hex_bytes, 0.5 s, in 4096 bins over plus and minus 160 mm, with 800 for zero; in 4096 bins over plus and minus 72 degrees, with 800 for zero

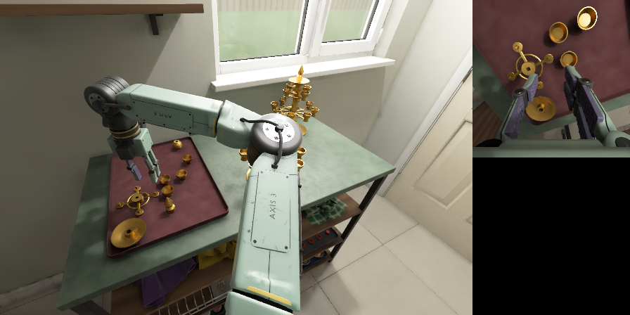R -270 402 431, 1 100 6, 100 -1 0, 42. Base. Camera 520, 0 62 79, 100 0 0

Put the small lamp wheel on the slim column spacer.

7C058C8A87F87A27D8A6D800800800
